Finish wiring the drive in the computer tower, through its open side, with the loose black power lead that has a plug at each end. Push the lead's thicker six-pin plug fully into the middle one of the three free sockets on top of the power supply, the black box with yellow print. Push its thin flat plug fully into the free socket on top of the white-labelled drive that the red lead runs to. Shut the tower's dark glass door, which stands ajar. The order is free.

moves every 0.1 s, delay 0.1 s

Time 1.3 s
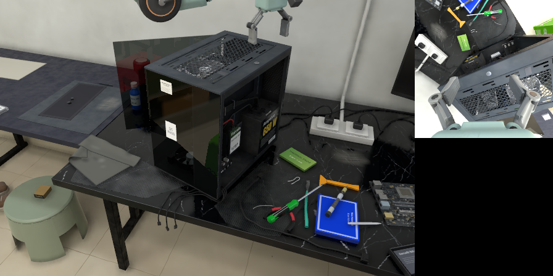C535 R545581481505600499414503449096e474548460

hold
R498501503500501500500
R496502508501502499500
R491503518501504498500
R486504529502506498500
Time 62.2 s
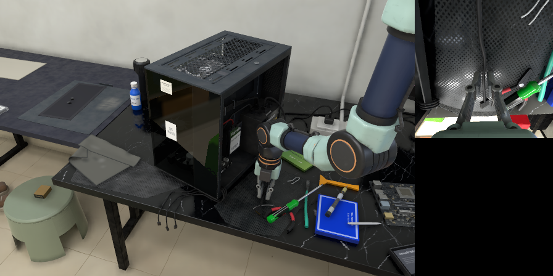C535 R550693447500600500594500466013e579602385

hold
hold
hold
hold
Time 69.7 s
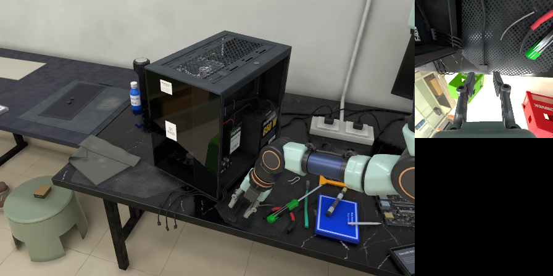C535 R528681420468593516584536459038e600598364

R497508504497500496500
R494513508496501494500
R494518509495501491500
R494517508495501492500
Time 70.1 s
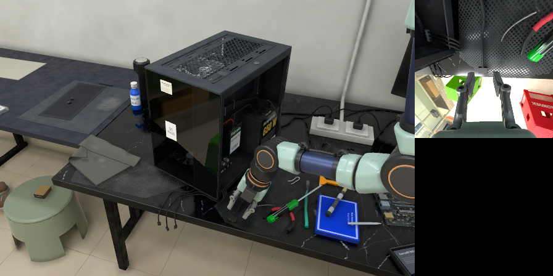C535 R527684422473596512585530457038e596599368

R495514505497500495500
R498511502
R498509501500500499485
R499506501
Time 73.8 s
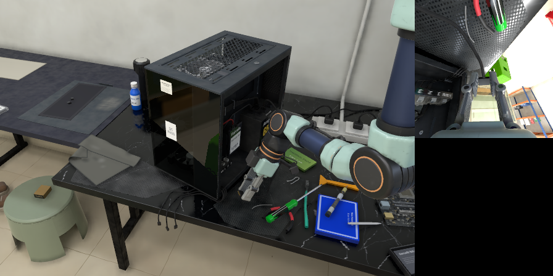C535 R532674430459590486513491401023e586601370

R505493503490516503500
R505493503490515503500
R504494504490514502500
R503495504490515502500
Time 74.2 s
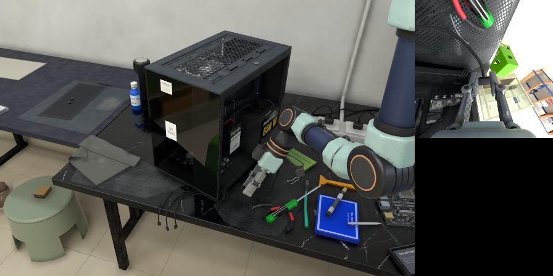C535 R534671431451586483491476403023e584601370

R503494505490515503500
R503494506490515503500
R503495507490515503500
R502495507489515503500
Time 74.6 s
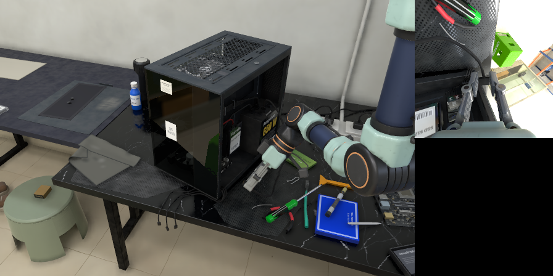C535 R536669433444581483471461413023e583601371

R502495507489514504500
R502494507489514504500
R502495507489514504500
R502495507488514504500
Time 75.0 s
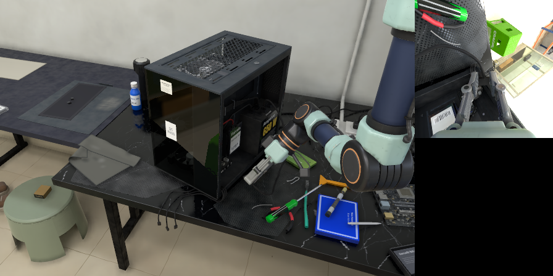C535 R537666436436575483456446428023e581601373

R503494507488515504500
R503494507488514504500
R502495507488514504500
R502494508488514504500
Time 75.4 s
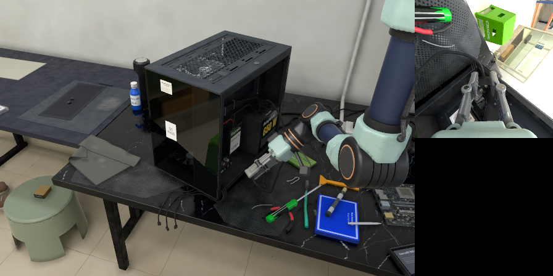C535 R538664439428568485447432450023e581602375

R502494507488514504500
R503494508488514504500
R502495507488513505500
R502495507488513506500
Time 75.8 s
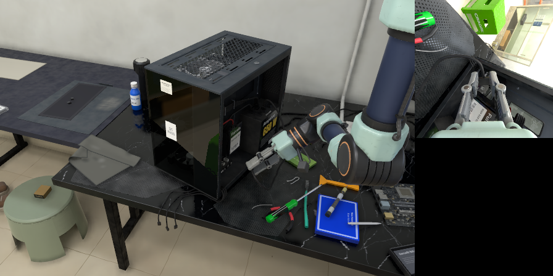C535 R539661443421561489443422475023e580602377

R502494507488513505500
R503494508488513505500
R503494508487513506500
R502495507488512506500
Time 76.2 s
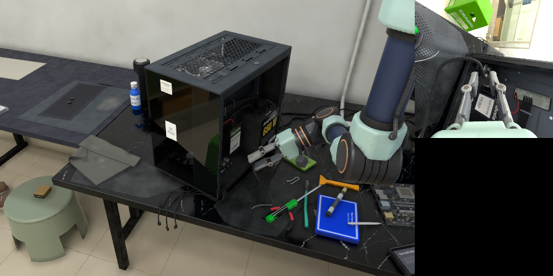C535 R540659446415552494448415501023e580602378

R502494507488512506500
R502494507487512506500
R503494508487512507500
R503494508487512508500
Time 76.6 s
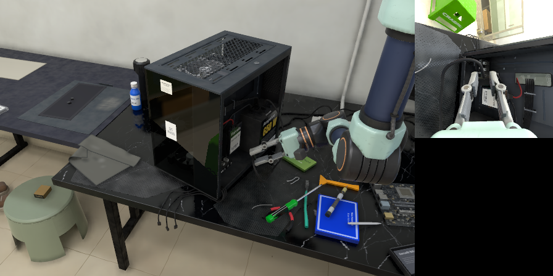C535 R541656449410544501458413527023e580602379

R503494508488512508500
R503494508487512508500
R502494508487511508500
R503494508487511508500
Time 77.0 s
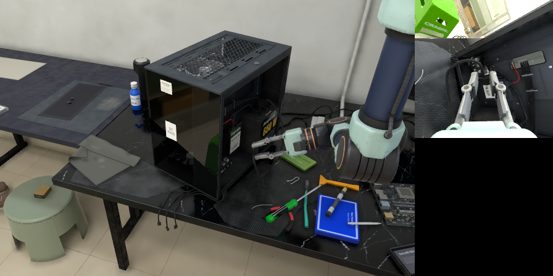C535 R542654452406534510475417549023e580602380

R503494508487511508500
R503494508487511509500
R503494508488511509500
R503494508488510510500
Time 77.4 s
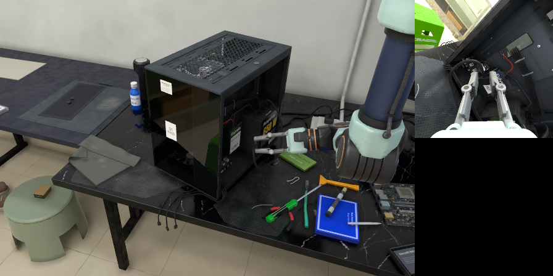C535 R544651456405525519495426567023e580602380

R502494507488509511500
R503494509487510511500
R504494509487510511500
R503494508488510511500
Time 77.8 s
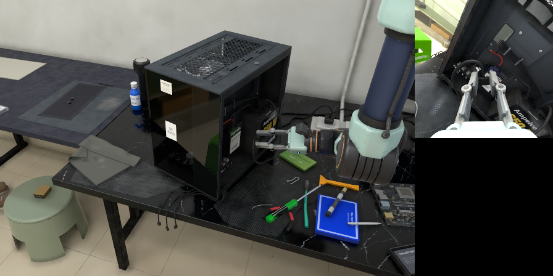C535 R545649460406515529515441579023e580602380

R503493508488510511500
R503493508488509512500
R504493509489509513500
R503494509490508513500
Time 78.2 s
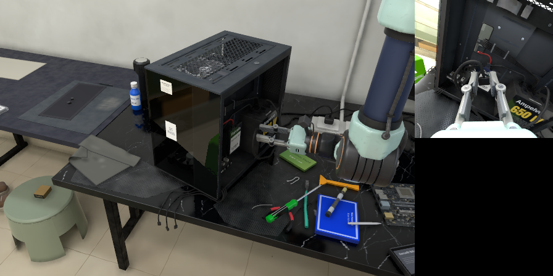C535 R546646463409505540535461585023e579602378

R503494508489508513500
R504494508489508513500
R504494508490508513500
R502494509491507513500
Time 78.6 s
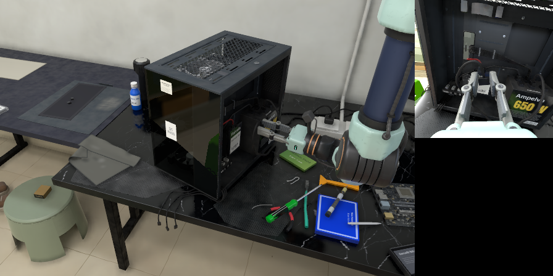C535 R548643467415494552552486584023e579602378

R499495510491507512500
R494497511493505509500
R489499512496504506500
R483500515498502503500
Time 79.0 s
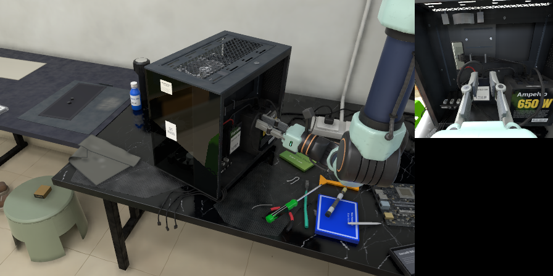C535 R546641472420488559559501581023e579602378

R480502516
R480502515
R481503514
R485503511
